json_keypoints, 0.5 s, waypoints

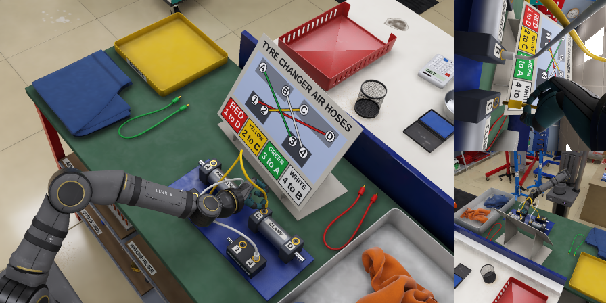R 691 -111 124, 58 -52 -63, 78 58 24, 0, tips 15 31 91, 16 45 93, 6 38 54. Base. Camera 95 -594 1315, 41 45 -80, 77 -63 4
{"arm": {"points": [621.2, -48.8, 199.1, 683.2, -116.8, 121.4, 698.8, -105.2, 126.3], "thumb": [15.0, 30.6, 91.2], "index": [16.2, 45.4, 92.7], "middle": [5.7, 37.6, 53.9]}, "base": [0.0, 0.0, 0.000]}

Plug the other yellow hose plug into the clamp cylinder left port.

{"arm": {"points": [621.9, -49.2, 196.9, 683.1, -116.4, 117.9, 698.7, -105.0, 122.8], "thumb": [14.8, 36.3, 88.0], "index": [16.5, 39.7, 89.4], "middle": [5.7, 37.4, 54.6]}, "base": [-0.2, 0.0, 0.000]}
